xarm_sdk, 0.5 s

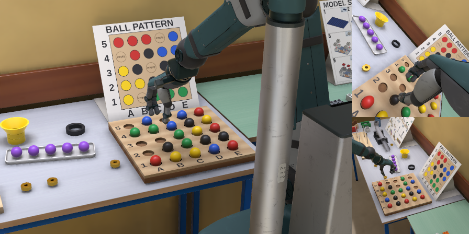R 561 78 899, 2 1 -100, 99 12 2, 39, tips 15 20 124, 24 74 125, 6 74 125. Base. Camera -686 645 1570, 80 -40 -44, -44 -90 1
arm.set_servo_cartesian([561.4, 77.8, 898.7, 178.8, -0.3, 96.6])
arm.set_gripper_position(349)
arm.move_thumb(15.2, 19.7, 124.4)
arm.move_index(23.9, 74.1, 125.2)
arm.move_middle(6.0, 74.1, 124.8)
base.move(0.0, 0.0, 0.0)

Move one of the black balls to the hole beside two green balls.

arm.set_servo_cartesian([565.4, 49.6, 867.3, 178.4, 0.1, 94.1])
arm.set_gripper_position(359)
arm.move_thumb(15.3, 19.2, 124.6)
arm.move_index(23.9, 74.7, 125.2)
arm.move_middle(6.0, 73.7, 124.9)
base.move(-0.1, 0.0, 0.0)
